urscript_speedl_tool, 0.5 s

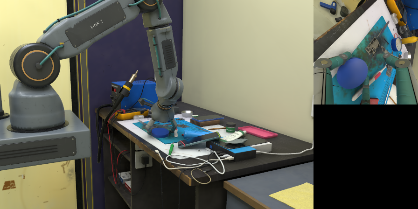R 8 326 1238, -15 73 67, 77 -34 54, 71, tips 0 -47 147, 32 18 145, -41 24 146. Camera 360, 0 19 98, 100 0 0

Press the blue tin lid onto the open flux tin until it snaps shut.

speedl(in_tool([0.068, 0.053, 0.019, -0.11, 0.20, -0.01]), a=5)
rq_move(154)
set_thumb([0.000, 0.000, 0.000])
set_index([0.000, 0.000, 0.000])
set_middle([0.000, 0.000, 0.000])
